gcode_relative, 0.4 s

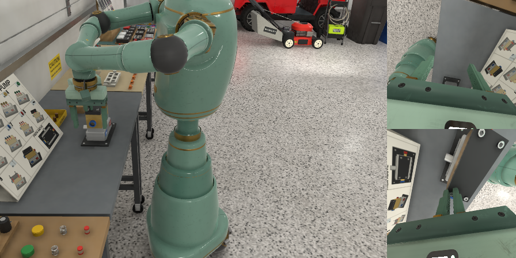R 419 65 1005, 0 0 -100, -91 -41 0, 9. L 399 328 1069, 0 0 -100, 98 -21 0, 77. Base. Camera 331 1276 1567, -24 -84 -49, -97 25 4

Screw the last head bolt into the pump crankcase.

T1 G91 G1 X0.3 Y0.8 Z0.0 A-0.1 B0.1 C-30.1 S23.9
